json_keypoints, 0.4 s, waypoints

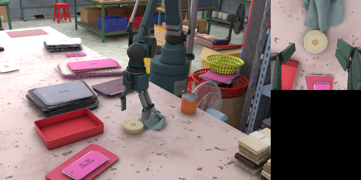R 519 -673 846, 0 0 -100, 96 27 0, 131. Camera 1521 -1387 1515, -74 53 -41, 57 82 3
{"arm": {"points": [518.9, -673.2, 965.8, 446.1, -693.0, 845.9, 591.1, -652.7, 845.6]}}

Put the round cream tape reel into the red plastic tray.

{"arm": {"points": [522.3, -674.8, 899.9, 449.4, -694.6, 780.0, 594.5, -654.2, 779.8]}}
